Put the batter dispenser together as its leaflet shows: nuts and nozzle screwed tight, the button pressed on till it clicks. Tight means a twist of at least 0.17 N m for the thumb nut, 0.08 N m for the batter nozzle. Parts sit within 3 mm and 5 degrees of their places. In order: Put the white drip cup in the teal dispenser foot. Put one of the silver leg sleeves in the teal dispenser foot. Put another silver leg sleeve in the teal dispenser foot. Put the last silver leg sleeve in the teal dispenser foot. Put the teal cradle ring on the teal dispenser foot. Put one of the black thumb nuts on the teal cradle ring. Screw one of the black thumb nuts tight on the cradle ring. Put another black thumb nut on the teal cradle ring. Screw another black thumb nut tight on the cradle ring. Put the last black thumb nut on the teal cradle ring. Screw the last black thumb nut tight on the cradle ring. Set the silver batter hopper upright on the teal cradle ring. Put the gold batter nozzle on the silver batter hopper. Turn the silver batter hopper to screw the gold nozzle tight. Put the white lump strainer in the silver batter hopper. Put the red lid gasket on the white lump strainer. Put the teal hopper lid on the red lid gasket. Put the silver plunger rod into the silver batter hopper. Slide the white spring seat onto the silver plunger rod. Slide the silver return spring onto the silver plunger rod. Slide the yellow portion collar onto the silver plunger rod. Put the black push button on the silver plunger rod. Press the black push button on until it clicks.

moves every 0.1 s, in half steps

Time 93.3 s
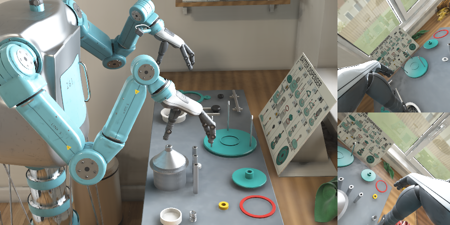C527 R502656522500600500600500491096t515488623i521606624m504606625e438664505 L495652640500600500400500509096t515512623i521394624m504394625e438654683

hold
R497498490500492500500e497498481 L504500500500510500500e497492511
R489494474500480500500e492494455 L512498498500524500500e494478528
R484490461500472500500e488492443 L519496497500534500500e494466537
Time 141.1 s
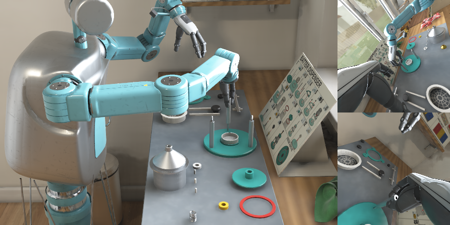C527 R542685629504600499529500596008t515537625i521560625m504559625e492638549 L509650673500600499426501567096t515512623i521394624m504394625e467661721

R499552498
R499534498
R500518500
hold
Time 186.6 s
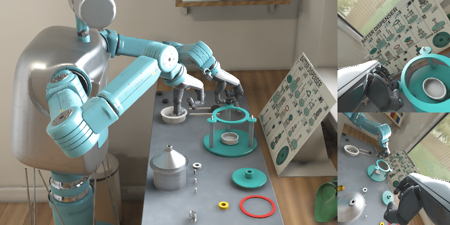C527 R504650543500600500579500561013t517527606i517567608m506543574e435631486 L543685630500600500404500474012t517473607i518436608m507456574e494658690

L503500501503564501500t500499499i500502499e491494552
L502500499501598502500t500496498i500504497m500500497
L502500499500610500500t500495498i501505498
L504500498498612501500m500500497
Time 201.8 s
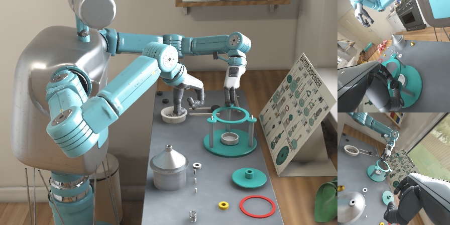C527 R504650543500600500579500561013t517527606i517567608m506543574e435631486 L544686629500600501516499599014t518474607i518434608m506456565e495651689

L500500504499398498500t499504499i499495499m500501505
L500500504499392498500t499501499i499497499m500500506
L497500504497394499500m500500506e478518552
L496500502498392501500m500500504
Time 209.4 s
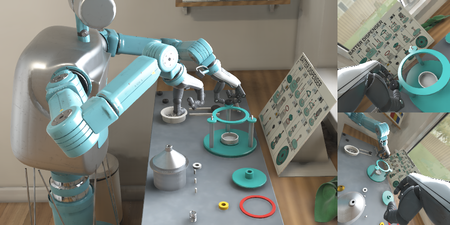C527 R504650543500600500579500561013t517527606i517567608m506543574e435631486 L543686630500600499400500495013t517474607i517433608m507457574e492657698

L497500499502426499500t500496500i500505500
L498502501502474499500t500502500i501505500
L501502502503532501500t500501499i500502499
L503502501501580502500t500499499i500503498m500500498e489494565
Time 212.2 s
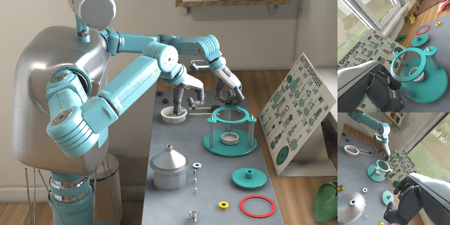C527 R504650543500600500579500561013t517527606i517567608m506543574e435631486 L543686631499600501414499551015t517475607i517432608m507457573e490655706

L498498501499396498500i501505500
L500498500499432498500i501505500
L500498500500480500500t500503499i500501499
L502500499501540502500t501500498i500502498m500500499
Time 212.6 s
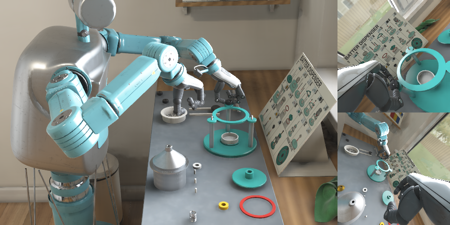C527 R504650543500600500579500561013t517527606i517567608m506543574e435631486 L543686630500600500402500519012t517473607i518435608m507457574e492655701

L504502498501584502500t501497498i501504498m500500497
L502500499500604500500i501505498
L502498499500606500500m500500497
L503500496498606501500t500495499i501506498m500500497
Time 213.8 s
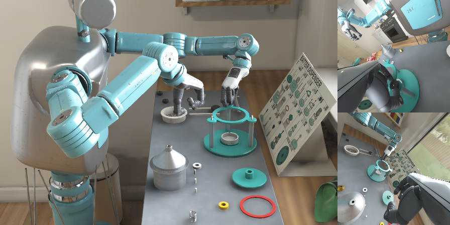C527 R504650543500600500579500561013t517527606i517567608m506543574e435631486 L544686629500600499555501583009t518471607i518437608m507456564e497645676

Li501507497
Lm500499499
Lt499497498i501506497
L500498500500498500500t500498499i501504499
L500498500500496500500t500499500i500501500m500501500
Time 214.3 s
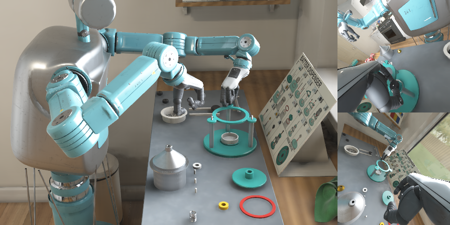C527 R504650543500600500579500561013t517527606i517567608m506543574e435631486 L544686629500600500556500583010t518471607i518437608m507455563e496644673

L503498501500484500500t500501500i500499500m500501501
L503498501502460499500t500502500i500498500e495526573
L501498502500438500500t500503500i500498499
L500500504500426500500t500503500i500498499
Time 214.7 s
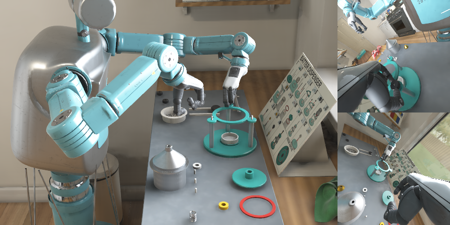C527 R504650543500600500579500561013t517527606i517567608m506543574e435631486 L544686629500600501533499594013t518473607i518434608m507456564e496648686

L500502504500410500500t499505500i499495499m500500503
L499500503497398499500t499503499m500500506
L497500504497394499500m500501507e476508578
L497500504497406499500t500495499i500504500m500500508
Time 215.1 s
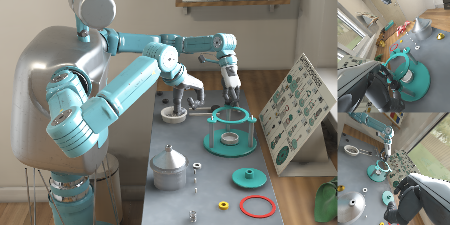C527 R504650543500600500579500561013t517527606i517567608m506543574e435631486 L544686630500600502464499593019t517477606i517430607m507456569e491653704

L498500501497446499500t500495500
L499500498498486501500
L500502500498504501500t500497500i500505500
L500500500500512500500
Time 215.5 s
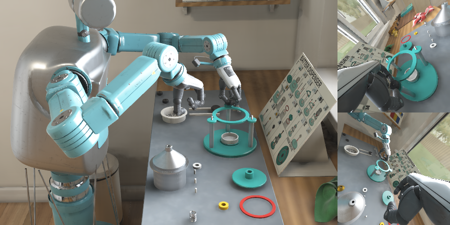C527 R504650543500600500579500561013t517527606i517567608m506543574e435631486 L544686630500600500445500583012t517472606i517435608m507456574e490653707

L502500499500528500500t500503500i500501500
L501500497500544500500t500497498i501506497m500500499
L501500497500552500500t501489495i503511493m500500497
L499500498501554502500t501484493i503515491
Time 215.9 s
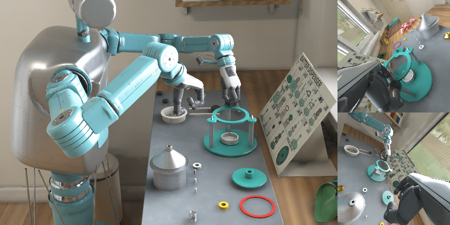C527 R504650543500600500579500561013t517527606i517567608m506543574e435631486 L544686630500600500470500595010t518472606i518437607m507456573e491654704

L499498498500554500500t501486494i503514492m500500497
L499500498500550500500t501489496i502512495
Lt500497499i501504499m500500501
L500500500500498500500t500501500i499500500
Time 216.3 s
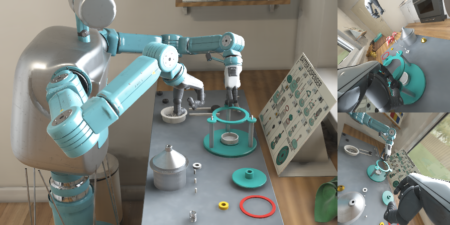C527 R504650543500600500579500561013t517527606i517567608m506543574e435631486 L544686630500600500501500600010t518471606i519436608m507456571e494652697

L499500503500462500500t500502499i500499499
L499500503502434499500t500503500i500498499e484502551
L499500503502422499500t500504501i500497499
L499500503500420500500t499504500i499496500
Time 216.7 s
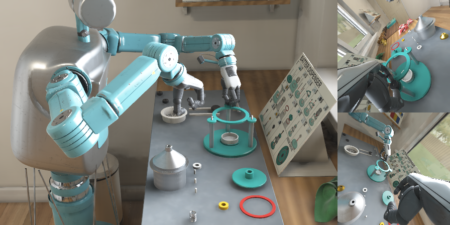C527 R504650543500600500579500561013t517527606i517567608m506543574e435631486 L544686630500600501462499592014t518474606i518434607m507456572e491653705

L499500503497420499500i499496500
L501498502497428499500t500496500i500503501m499500502
L500500500498458501500
L499500498500488500500
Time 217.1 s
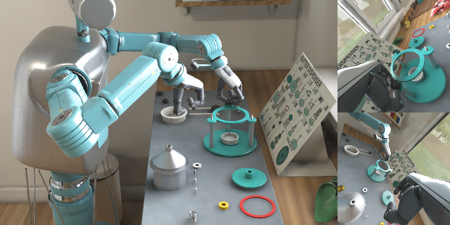C527 R504650543500600500579500561013t517527606i517567608m506543574e435631486 L544686630500600500424500565013t517473607i518434608m506456573e490653708

L500502500500504500500t500497500i500505500m500500501
L500500500500512500500t500502500i500505500
L500500500500530500500t500498499i500503499
L500500500500546500500t501492496i502508495m500500497
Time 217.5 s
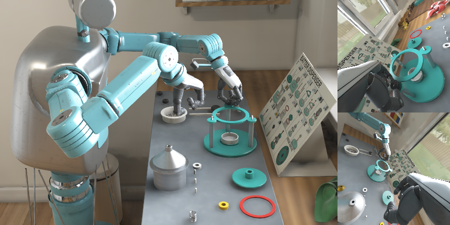C527 R504650543500600500579500561013t517527606i517567608m506543574e435631486 L544686630500600500431500572012t517473607i518436609m506456574e490653708

L499500498500552500500t501486494i503513492
L499500498500554500500m500500497
L498500496500554500500t501487494i503515492m500500497
L499498498500548500500t500490496i501511494m500500498
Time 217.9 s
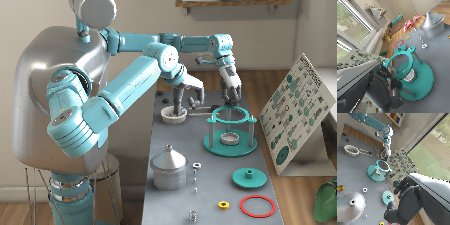C527 R504650543500600500579500561013t517527606i517567608m506543574e435631486 L544686630500600500463500593009t518471606i519436608m506456570e491653705

L497498499500528500500t500497499i500504499m500500501
L497500499500498500500t500501500i499500500e500492504
L496500502501454502500t500502501i501499500
L496500502500430500500t500496499i501504498m500500503
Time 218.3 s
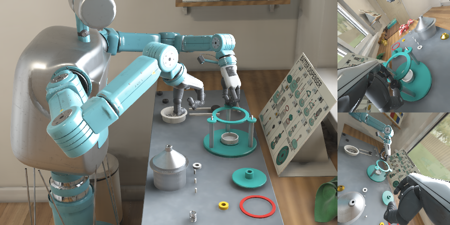C527 R504650543500600500579500561013t517527606i517567608m506543574e435631486 L544686630500600501462499592011t518472606i518435609m506456571e491652705

L498500501499452498500t500489496i502511495m500500501
Lt501482492i502517491m500500497
L500500500500502500500t502482492i503517491m500500497
L502500499500512500500m500500497
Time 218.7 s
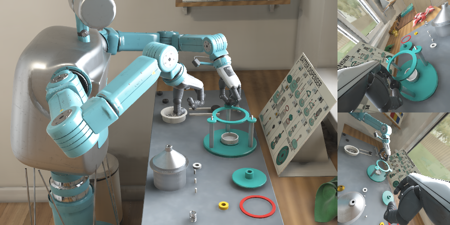C527 R504650543500600500579500561013t517527606i517567608m506543574e435631486 L544686630500600500444500583009t517470606i518436608m506456570e490652708

L502500499500528500500m500500497
L498500496500544500500t502482491i500518490
L497500495500554500500m500500497
L498500496500556500500
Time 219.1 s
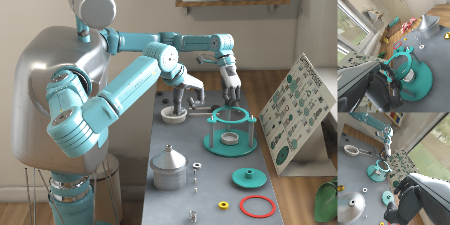C527 R504650543500600500579500561013t517527606i517567608m506543574e435631486 L544686630500600500469500595009t519470607i523436609m506456567e491652704

L498502496500556500500m500500497
L498502496500550500500
L498502496500530500500
Lt501482491m500499498
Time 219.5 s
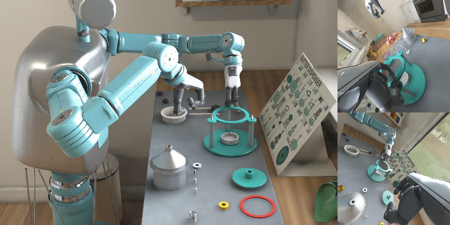C527 R504650543500600500579500561013t517527606i517567608m506543574e435631486 L544686630500600499501501600009t520470607i524437609m506456564e494652697

hold
L497502499503502501500
hold
hold
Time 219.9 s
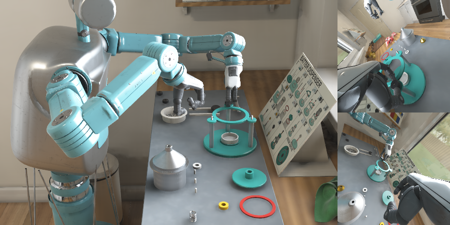C527 R504650543500600500579500561013t517527606i517567608m506543574e435631486 L544686630500600500502500600009t520470607i524437609m506455562e494651696

L497502499500498500500t500487494i497514493
L497502499500488500500t500496498i499504498
L499502503502454499500t500501500i501500500
L502502504502418499500t501501500i502498500e481500562
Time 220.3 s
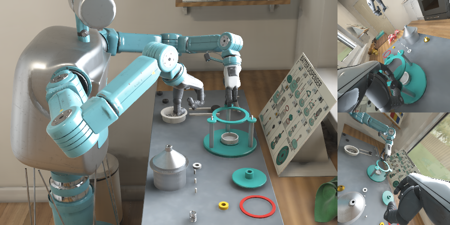C527 R504650543500600500579500561013t517527606i517567608m506543574e435631486 L544686630500600501488499599010t519471607i522436609m506455562e493652700

L497502504500400500500t501502501i501498500
L496502502497404499500t499496498i498502498m500501512
L498498501497440499500t499489495i496511495m500501509
L500498500497480499500t500482492i498516492m500500504
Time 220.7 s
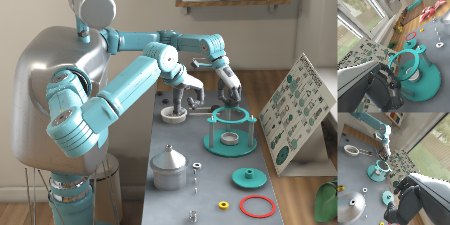C527 R504650543500600500579500561013t517527606i517567608m506543574e435631486 L543686630500600500433500574010t518471607i521436608m506457571e490651708

L503498501500502500500m500500497
L505496502500510500500t502483492i501515492
L505496502500526500500t502483492i501516492m500500497
L505496502500544500500m500500497
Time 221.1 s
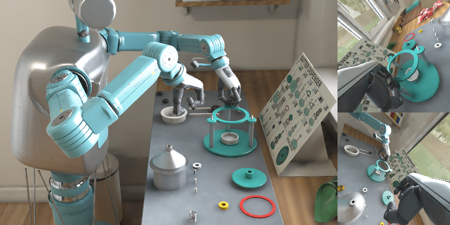C527 R504650543500600500579500561013t517527606i517567608m506543574e435631486 L543686630500600500440500580008t518470607i518437608m506457568e490651708

L507496501500552500500i503516491m500500497
L506496499500554500500
L504496498498556501500t499483491m500499498
L503496496498552501500t498487494i502512494
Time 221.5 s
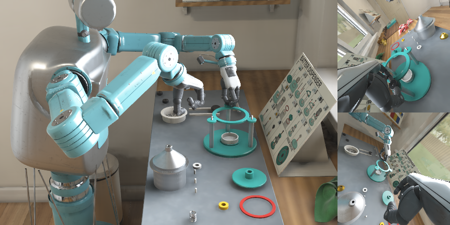C527 R504650543500600500579500561013t517527606i517567608m506543574e435631486 L544686630500600501474499596008t522469607i518437608m506456564e492652704

L501496497498532501500t498496498i501505498m500500501
L502496499500506500500t499501500i500499500
L500498500500474500500t498502500m500501501e493494522
L498498501500448500500t498502500i500498500
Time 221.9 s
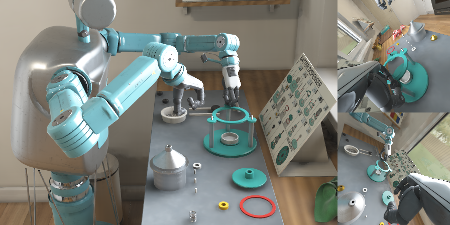C527 R504650543500600500579500561013t517527606i517567608m506543574e435631486 L544686630500600501478499598010t522471607i517435608m506456565e492651703

L499500503500438500500t498502500i500498500
L501500502500440500500t497496498i501504498m500500509
L500500500498464501500t498488495i502510495m500500507
L500498500498490501500t500482492i503516492m500499502
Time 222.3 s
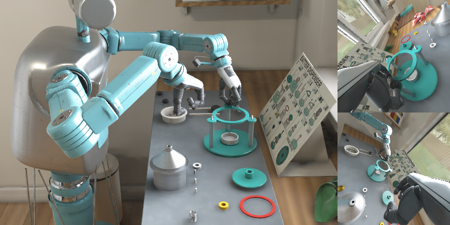C527 R504650543500600500579500561013t517527606i517567608m506543574e435631486 L544686630500600500443500582010t518471607i518436607m506457571e490651708

L500500500500504500500t502481491i503516492m500500497
L502500499500510500500
L501500497500528500500m500500497
L498500496500546500500i502516491m500500497
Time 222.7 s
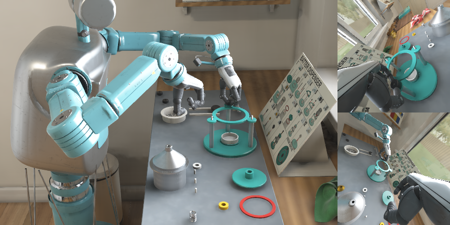C527 R504650543500600500579500561013t517527606i517567608m506543574e435631486 L544686630500600500451500587009t520470607i519436608m506457568e491651707

L497500495500554500500m500500497
L498500496500554500500m500500497
L498500496500556500500
L495500496500552500500
